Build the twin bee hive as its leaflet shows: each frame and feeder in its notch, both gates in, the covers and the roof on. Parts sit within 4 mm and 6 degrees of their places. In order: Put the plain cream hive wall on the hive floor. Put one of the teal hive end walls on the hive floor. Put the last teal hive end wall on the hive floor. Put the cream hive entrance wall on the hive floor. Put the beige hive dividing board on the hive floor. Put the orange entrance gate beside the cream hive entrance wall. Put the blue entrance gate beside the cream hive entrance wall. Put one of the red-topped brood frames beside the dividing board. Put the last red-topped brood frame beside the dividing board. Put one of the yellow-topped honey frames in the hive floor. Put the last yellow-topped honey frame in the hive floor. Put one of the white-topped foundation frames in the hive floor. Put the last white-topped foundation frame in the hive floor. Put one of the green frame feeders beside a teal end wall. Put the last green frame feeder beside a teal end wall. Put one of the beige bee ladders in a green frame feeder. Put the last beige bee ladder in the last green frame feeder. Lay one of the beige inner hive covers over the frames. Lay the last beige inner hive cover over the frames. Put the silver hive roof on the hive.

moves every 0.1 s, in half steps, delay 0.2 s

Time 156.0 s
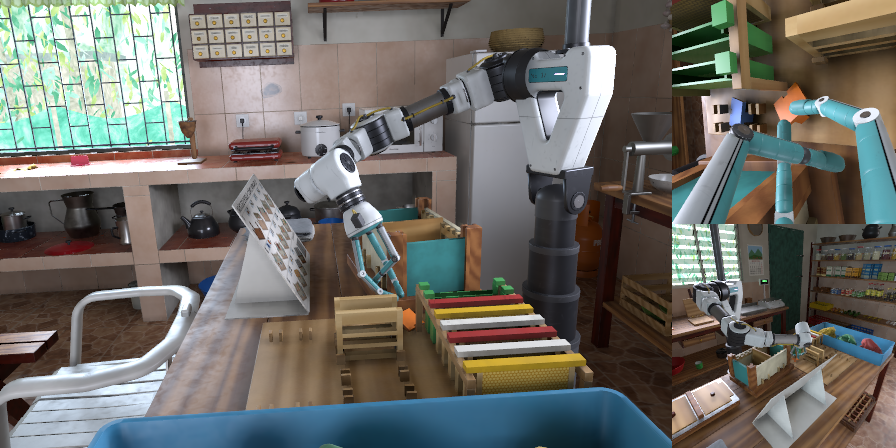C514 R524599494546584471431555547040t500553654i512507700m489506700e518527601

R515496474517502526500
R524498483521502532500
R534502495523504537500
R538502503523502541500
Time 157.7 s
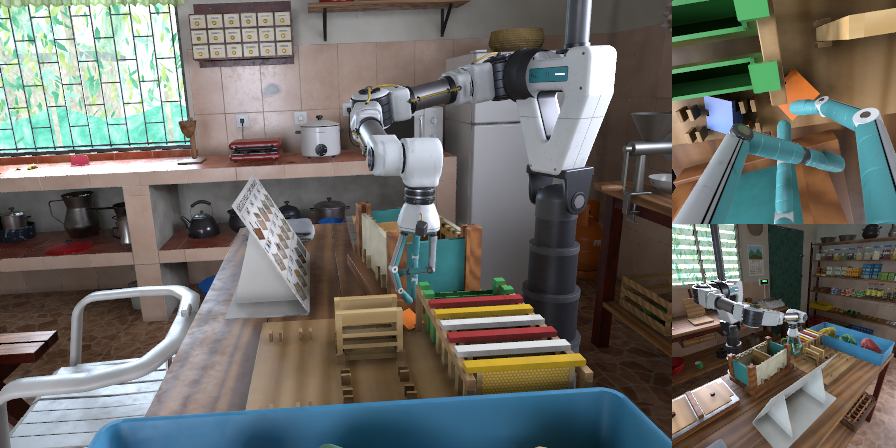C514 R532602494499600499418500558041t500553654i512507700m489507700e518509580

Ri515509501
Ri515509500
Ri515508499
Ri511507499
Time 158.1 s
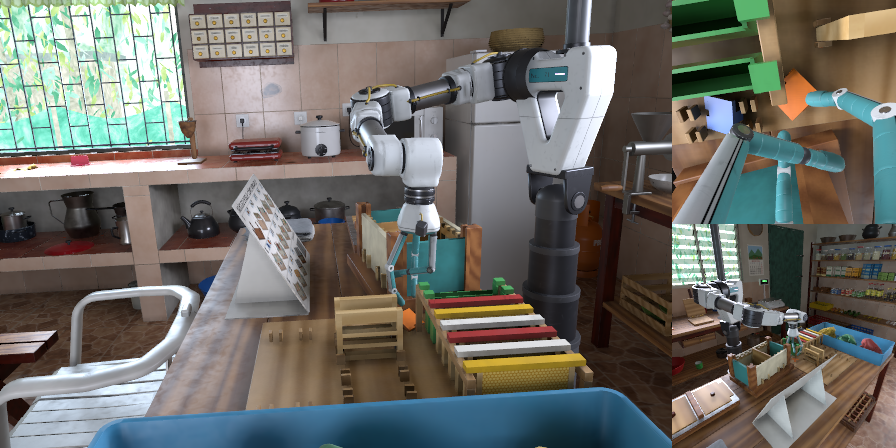C514 R532602494500600499418500558064t500553654i530518701m477513700e518509580

hold
hold
hold
R504512498
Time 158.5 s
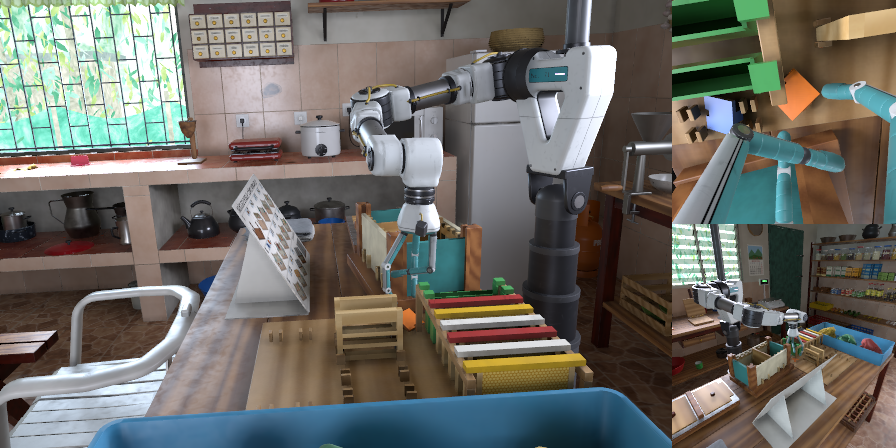C514 R532602494500600499418500558074t500553654i544526700m477513700e518509580

R504528496502502500500
R504542496
R504546496
R504540496
R502532496
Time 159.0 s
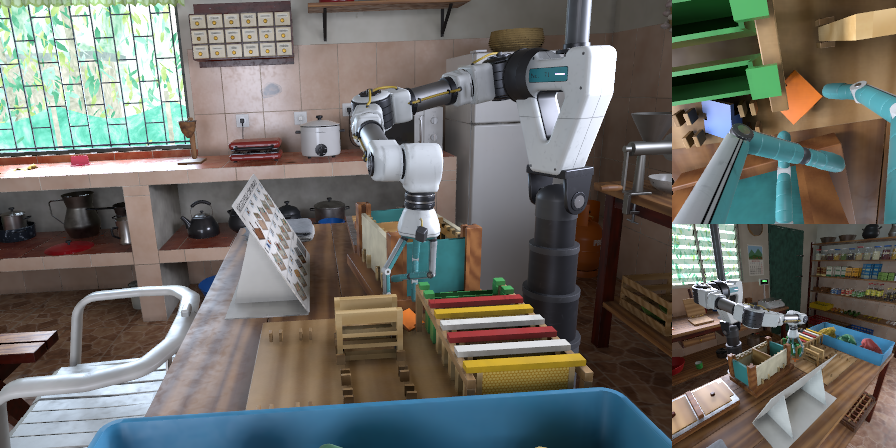C514 R533605494500600499419500558074t500553654i544526700m477513700e518511579

R502520496
R502510498
hold
hold
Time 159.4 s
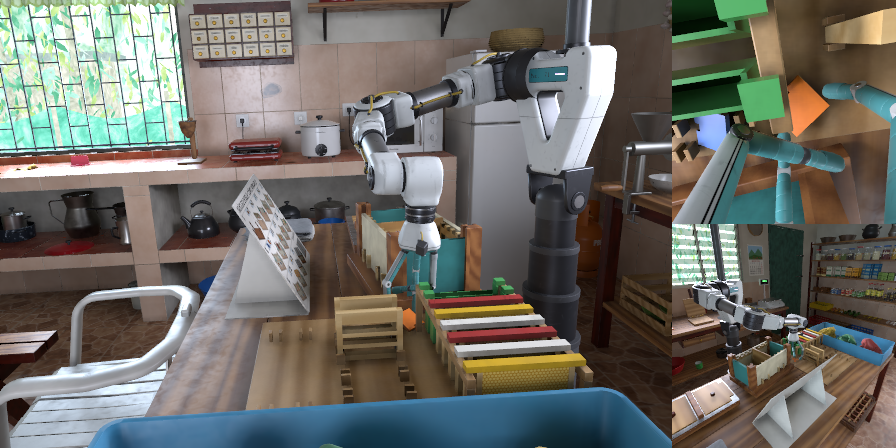C514 R533611494500600499419500559074t500553654i544526700m477513700e520514578

hold
Ri493495500m508495500
hold
hold
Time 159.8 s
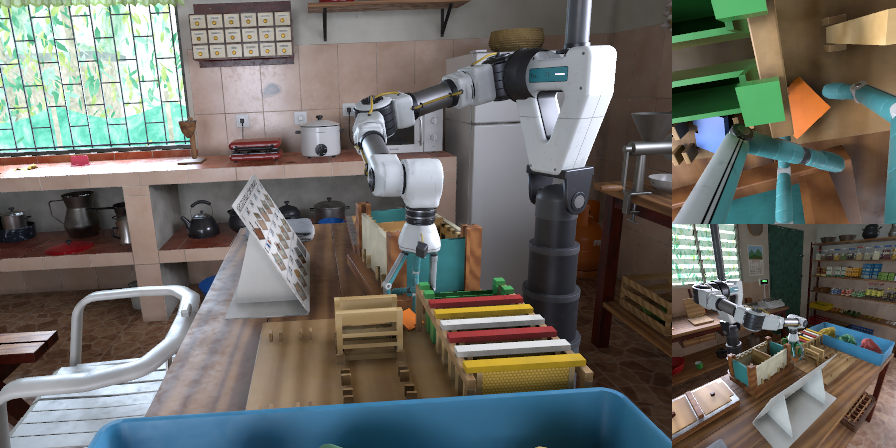C514 R533612494500600499419500559074t500553654i544526700m477513700e520515578

Ri496498499m504498499
Ri494497499m506498498
Ri492496499m508498498
Ri490496498m510498497
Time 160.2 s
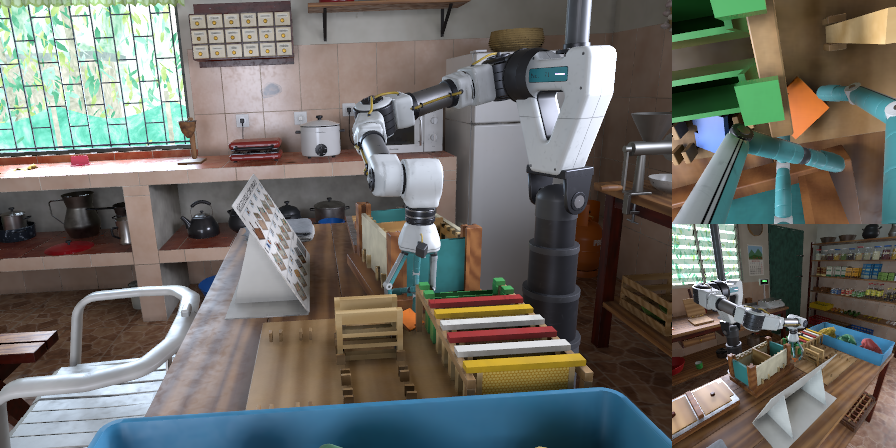C514 R533612494500600499419500559066t500553654i539522700m482509700e520515578

Ri489495498m511499497
Ri487495498m513499497
hold
hold
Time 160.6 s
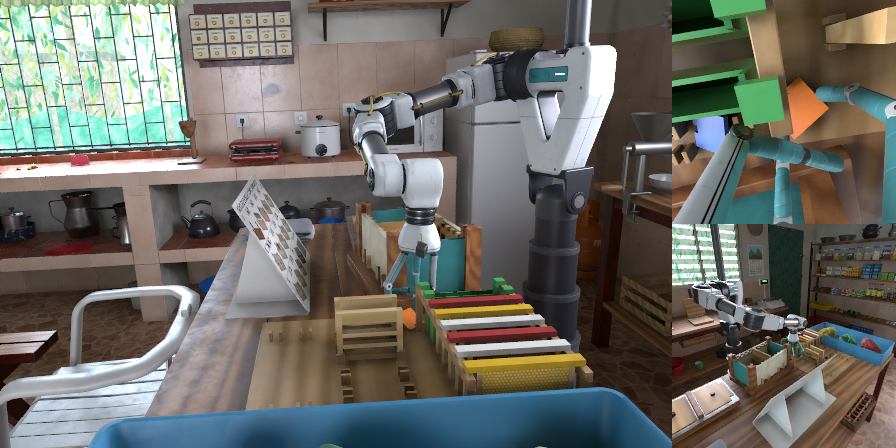C514 R533612494500600499419500559064t500553654i538521699m483508700e520515578

R502480498
R502460498
R502436498
R504416498
R504394498
R496376500
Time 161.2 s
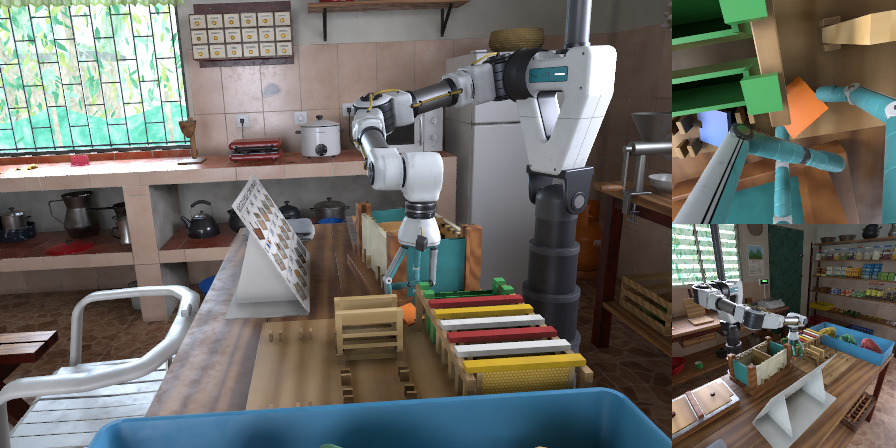C514 R532607494500600499419500559064t500553654i538521699m484507700e519512579

R468378503502496500500
R436396505502492500500
R404444508502486500500
R392492508500484500500
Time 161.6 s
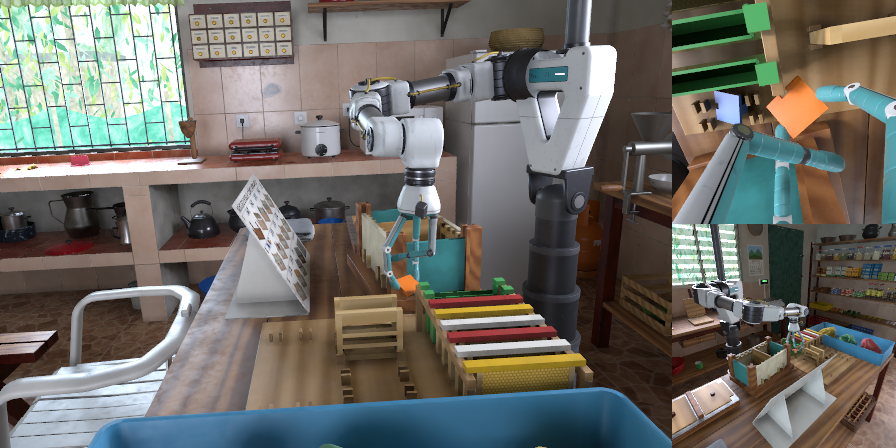C514 R531590493499600499419500558064t500553654i538521699m484507699e517503580

R412534508500488500500
R440554505500492500500
R472556503
R492548500
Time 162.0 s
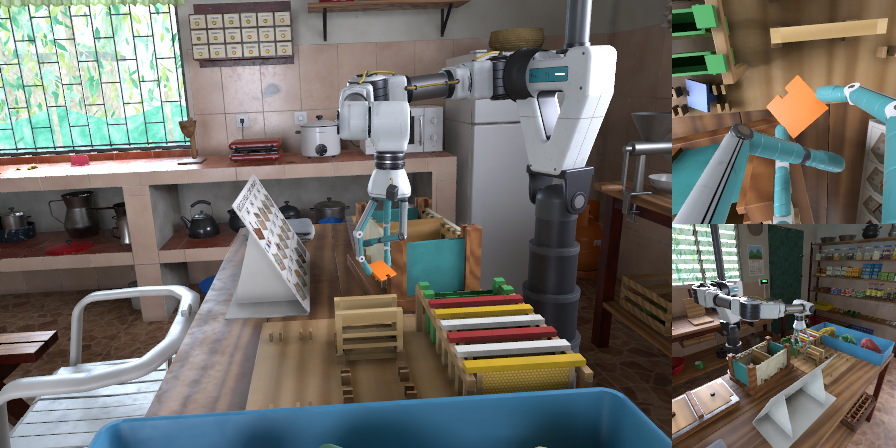C514 R516585495500600500415500552064t500553654i538521699m484507699e516500583

R500540500
R502536500
R502534500
R502534500
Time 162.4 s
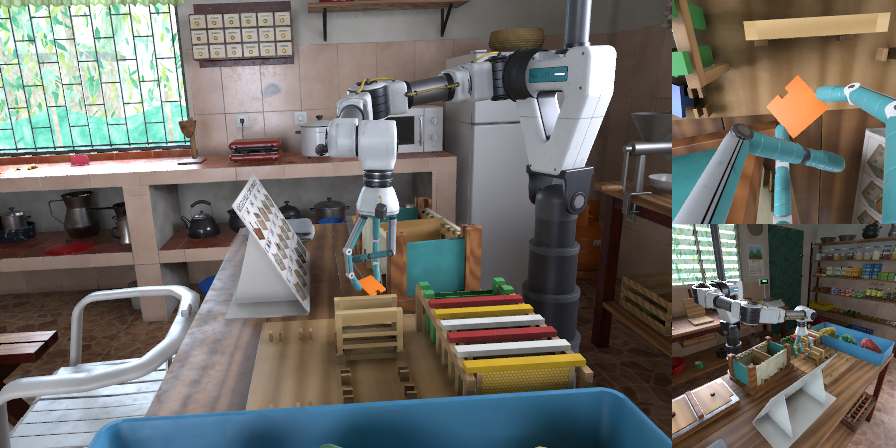C514 R513593495500600500414500551064t500553654i538521699m484507699e516505583

R504536500
R504536500
R504536500
R504536500
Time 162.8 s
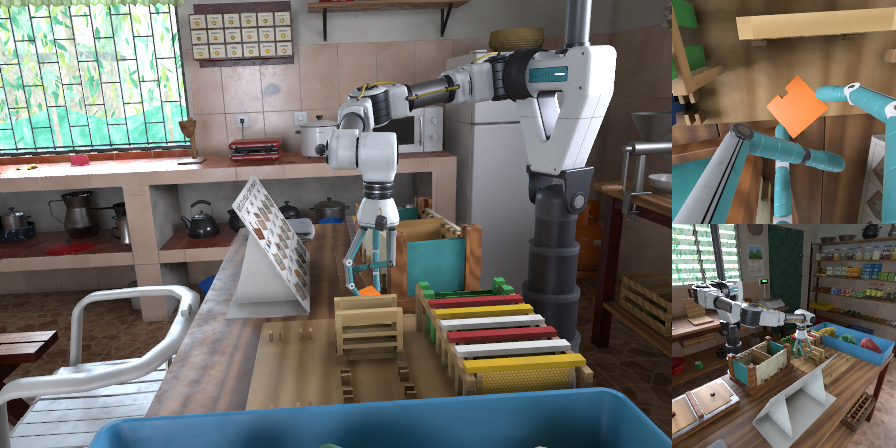C514 R512599495500600500414500551064t500553654i538521699m484507699e517508583

R502536500
R502536500
R502534500
R502532500
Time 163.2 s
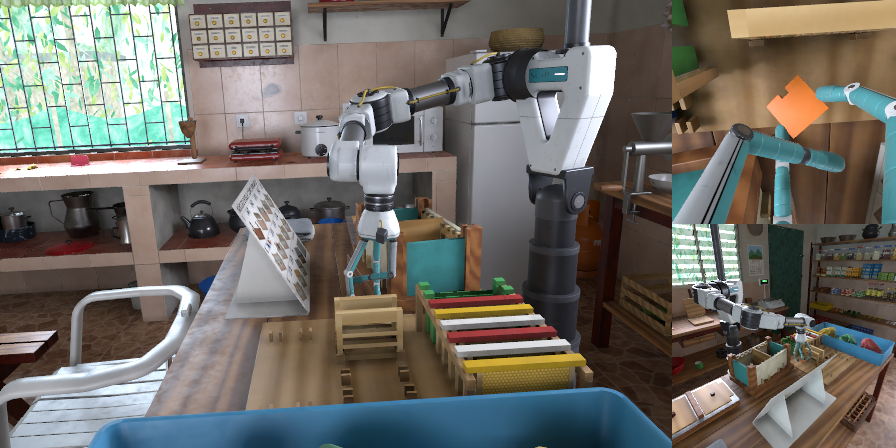C514 R513605496500600500414500551064t500553654i538521699m484507699e517511582

R502522500
hold
hold
hold
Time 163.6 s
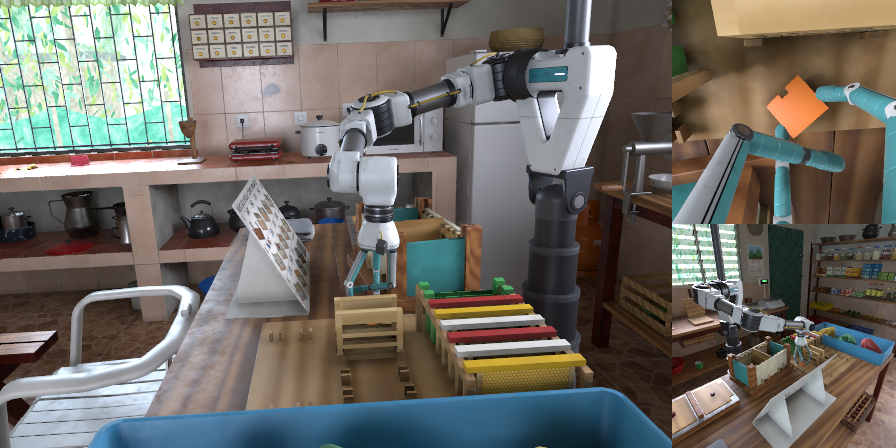C514 R512611496500600500414500551064t500553654i538521699m484507699e518514582

hold
Ri510506500m487507500
Ri515509499m488507499
Ri519511499m488506499
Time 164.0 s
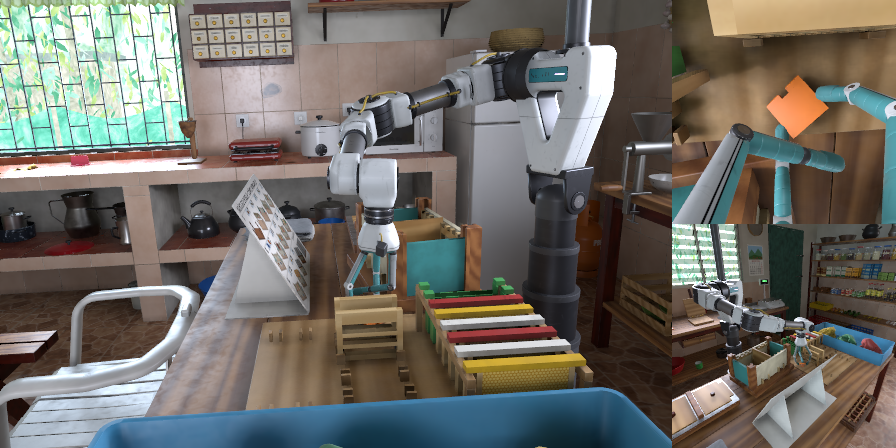C514 R512611496500600500414500551064t500553654i538521699m484507700e518514582

Ri503502500m497502500
Ri494496501m503500501
Ri491495501m505499501
hold
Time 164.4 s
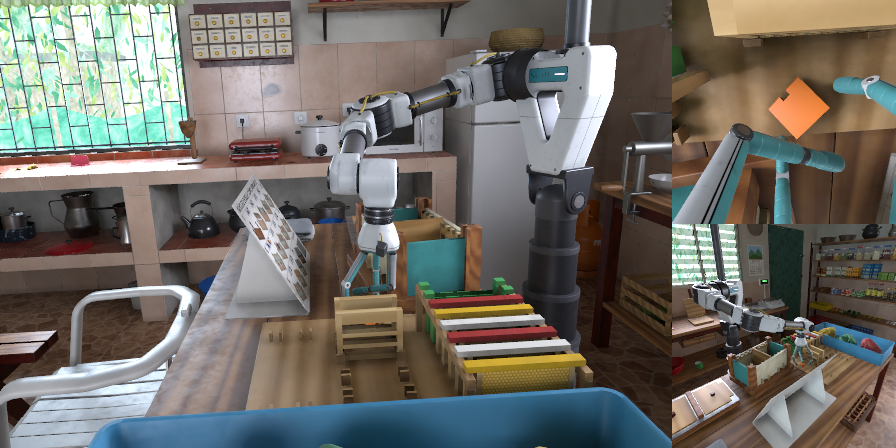C514 R512611496500600500414500551084t500553654i552530699m472514699e518514582

Ri497499500m502499500
hold
Rm501500500
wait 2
R500478500498500498500
R496460502494502492500
R484446508486506478500
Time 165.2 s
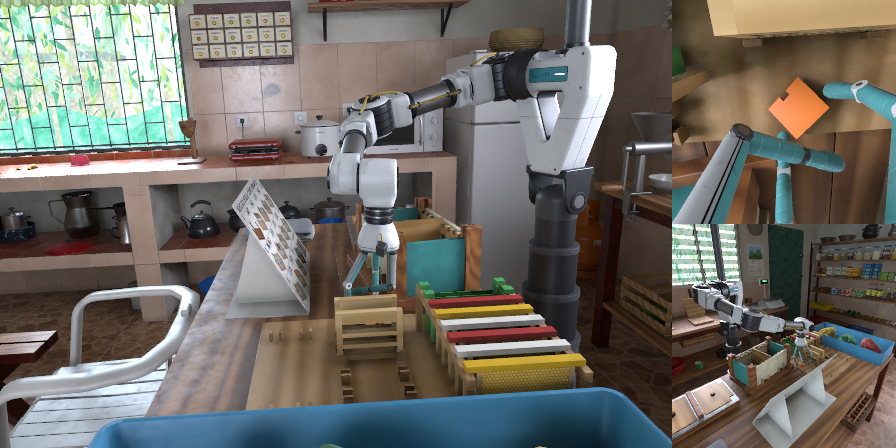C514 R512611496500600500414500551075t500553654i545526699m477513700e518514582

R472446515481510464500
R459458523473514451500
R453470527467516447500
R451482531463518445500
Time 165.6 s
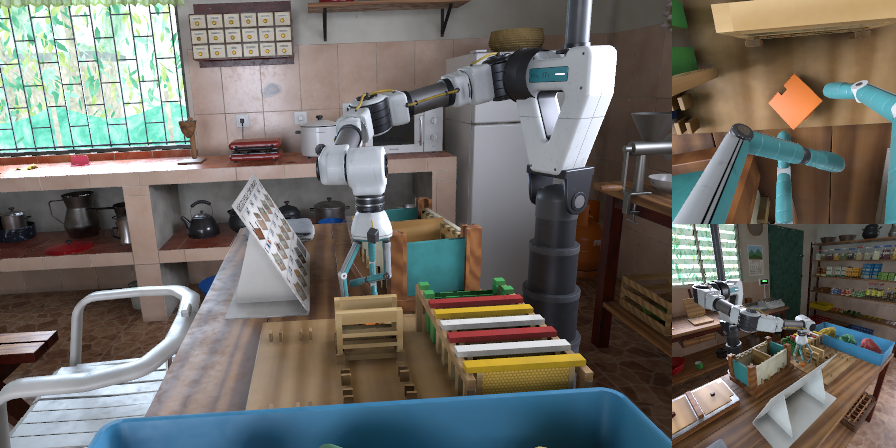C514 R511605496509599494416510553075t500553654i545526699m477513700e517513587

R451488531463518447500
R455500531463518449500
R459510525465516455500
R470524517473512465500
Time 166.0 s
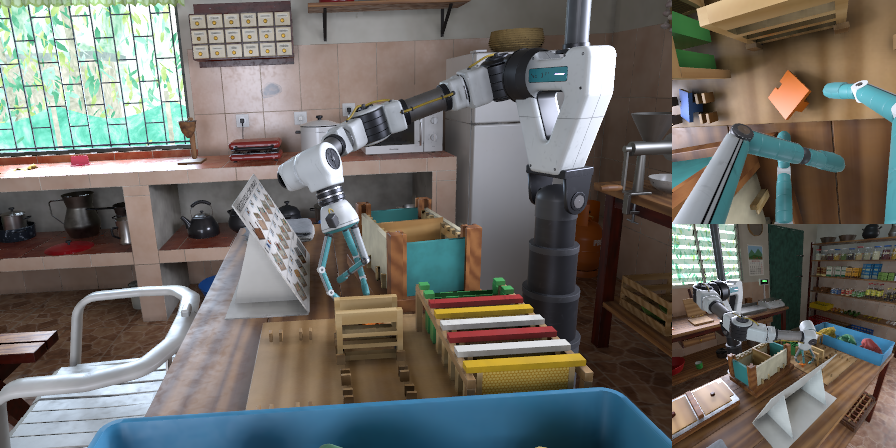C514 R505600499535590475428543555075t500553654i545526699m477513700e517521599

R482530510480508478500
R494524504
hold
R502504500
